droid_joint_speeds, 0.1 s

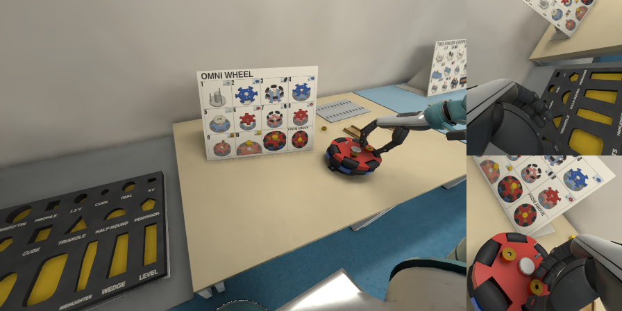R joints 85 117 -77 102 115 -52 -30, 360 -584 95, 2 1 -100, 99 16 2, 27, tips 14 26 124, 24 67 125, 7 68 125. L joints -12 74 60 132 103 -88 -1, 362 361 173, 0 0 -100, -82 58 0, 31, tips 15 -24 125, 24 -70 126, 6 -70 125. Torso joints 214. Base. Head -23 44. Camera 184 -32 420, 66 -27 -70, -38 -92 0

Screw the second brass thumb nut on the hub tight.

[0.25, -0.68, -0.01, -1.16, 0.67, -1.48, -2.18, 0.72, 0.000, 0.000, 0.000, 0.000, 0.000, 0.000, 0.000, 0.000, 0.000, 0.00, 0.00, 0.01, 0.01, 0.00, -0.01, 0.01, 0.67, 0.000, 0.000, 0.000, 0.000, 0.000, 0.000, 0.000, 0.000, 0.000, 0.000, 0.000, 0.000, 0.00, 0.00, 0.00]
